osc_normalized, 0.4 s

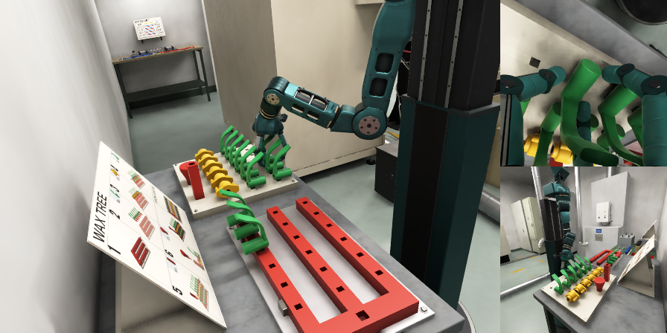R 345 -243 900, 12 3 -99, -1 100 3, 48, tips 0 -32 152, 28 16 153, -28 16 153. Base. Camera 688 685 1369, -26 -86 -44, -93 34 -13

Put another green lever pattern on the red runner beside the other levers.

[0.000, 0.000, 0.000, 0.000, 0.000, 0.000, 0.70, 0.000, 0.065, -0.007, -0.040, -0.025, 0.000, 0.042, -0.024, 0.000, 0.000, 0.000, 0.000]
